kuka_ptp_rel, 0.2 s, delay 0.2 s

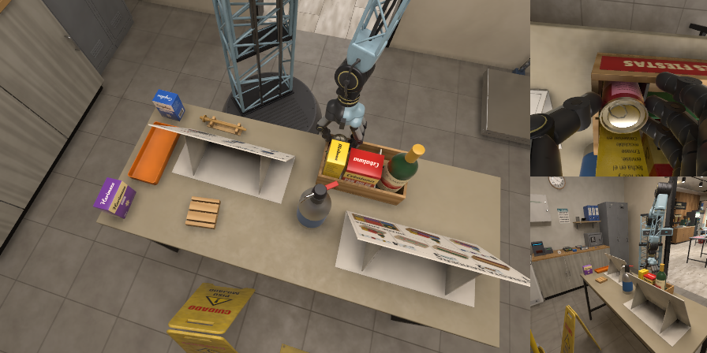R joints -7 59 -10 123 -27 -10 -18, 583 -38 106, 14 -6 -99, 67 74 5, 50, tips 0 -32 175, 30 50 178, 0 42 178, -30 37 178. Torso joints 735. Camera 937 -462 1003, -36 15 -92, 46 89 -4

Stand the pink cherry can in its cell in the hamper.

PTP_REL {A1 0.05, A2 -0.40, A3 0.09, A4 0.17, A5 -0.06, A6 0.26, A7 0.00}
GRIP(85.8)
SET_thumb({thumb_x 0.0, thumb_y -7.6, thumb_z 0.3})
SET_index({index_x 0.0, index_y 7.3, index_z 0.1})
SET_middle({middle_x 0.0, middle_y 5.6, middle_z 0.0})
SET_ring({ring_x 0.0, ring_y 6.6, ring_z 1.0})
